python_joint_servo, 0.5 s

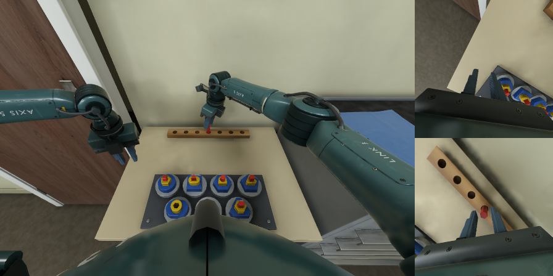R joints 80 -1 -87 36 -94 73 -24, 629 -6 71, 11 18 -98, 87 -50 1, 30. L joints 107 57 -117 116 -88 75 75, 404 249 119, 0 0 -100, 31 -95 0, 26. Torso joints 386. Base. Head 0 46. Camera 110 0 516, 70 0 -72, 0 -100 0
right.servo_j([1.400, -0.010, -1.519, 0.630, -1.634, 1.269, -0.419])
right.gripper.move(0.030)
left.servo_j([1.860, 1.001, -2.036, 2.031, -1.529, 1.305, 1.307])
left.gripper.move(0.026)
torso.move(0.386)
base.move(0.000, 0.000, 0.000)
head.move(-0.001, 0.800)

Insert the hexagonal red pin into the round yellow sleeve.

right.servo_j([1.392, -0.015, -1.521, 0.621, -1.636, 1.259, -0.424])
right.gripper.move(0.000)
